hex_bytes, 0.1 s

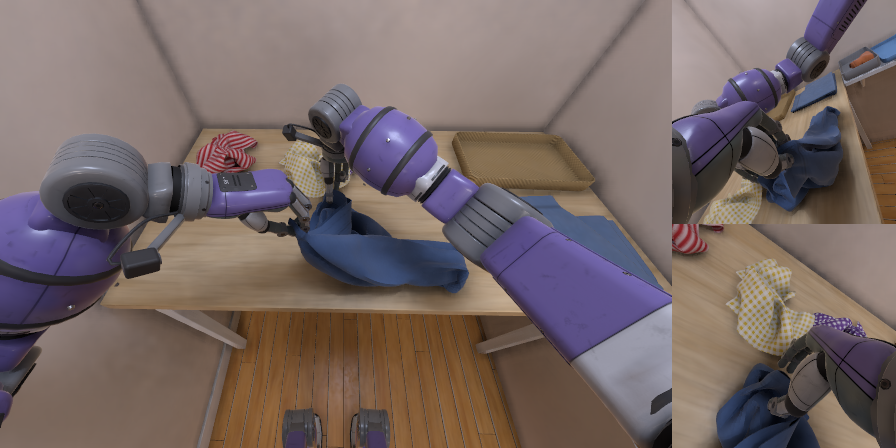R -11 434 409, -5 94 -34, 12 34 93, 45, tips 15 16 125, 24 77 125, 6 77 125, -10 40 66. L -67 312 215, 28 95 13, -87 31 -39, 0, tips 18 -44 122, 24 -57 125, 6 -54 124, -10 -43 56. Base. Head 0 54. Camera 1314, 0 81 58, 100 0 0

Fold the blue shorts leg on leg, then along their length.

7FC804845800800800862800800800800800800800800800800800800800800800800800800FFF800800800800800800800800800800800800800800800800800
